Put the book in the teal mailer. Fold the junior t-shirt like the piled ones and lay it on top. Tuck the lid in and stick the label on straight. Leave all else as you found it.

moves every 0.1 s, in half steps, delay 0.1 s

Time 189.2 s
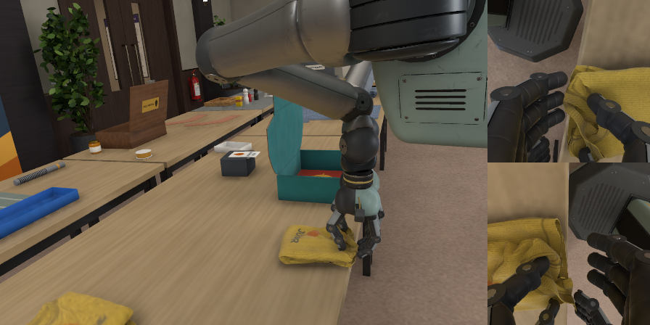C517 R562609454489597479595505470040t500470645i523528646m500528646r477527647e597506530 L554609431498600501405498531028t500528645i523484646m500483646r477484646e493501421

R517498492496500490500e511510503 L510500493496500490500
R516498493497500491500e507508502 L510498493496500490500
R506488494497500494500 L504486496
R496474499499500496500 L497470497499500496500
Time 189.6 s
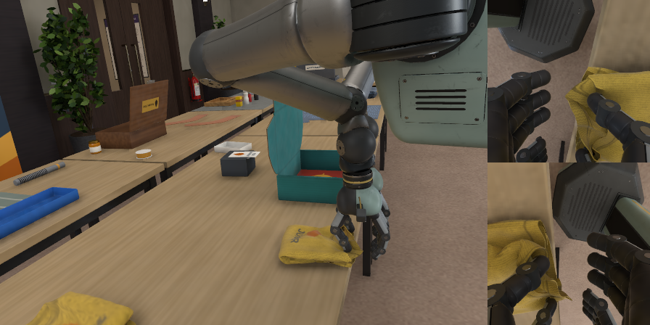C517 R565609452495597476595497470040t500470645i523528646m500528646r477528647e598508530 L557609430505600499405505531039t500529645i523472647m500473647r477473646e490502419

R484460501499500496500 L487456496499500496500e478462485
R476450501500502494500 L476450492
R467452504506506494500 L463456488500498500500
R456458506511510497500 L451464484499496501500
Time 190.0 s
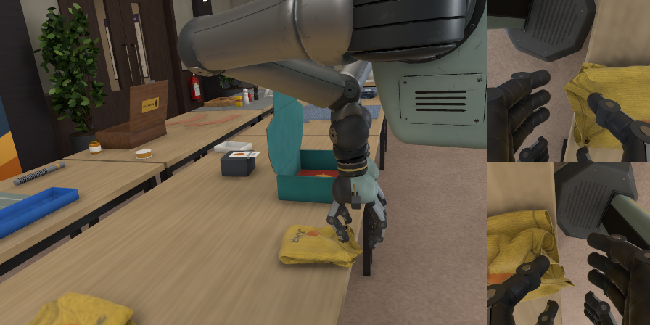C517 R563601453498597475595494469040t500470645i523528646m500528646r477528647e595502531 L554601430507600498405508531039t500529645i523472647m500473647r477472646e486495416

R452462508513512499500 L445468481500494503500
R455462508511512497500 L448466481501494504500
R457462508511512497500 L449466482501496504500
R459462506513512499500 L448466481501496504500
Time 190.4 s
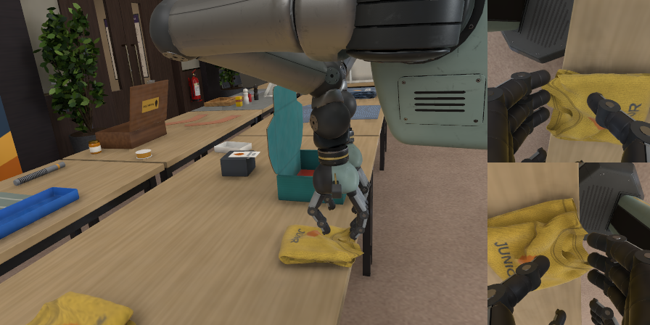C517 R553593455498599483592495461040t500470645i523528646m500528646r477528647e584495528 L543593426506600498404506527039t500529645i523472647m500473647r477472646e477488407

R457462505513512499500e445444475 L444466479501494504500
R456464503511512497500e448444472 L442468478501494504500
R455464505513512499500 L442468478501496504500
R457464505513510499500 L447470479499496504500
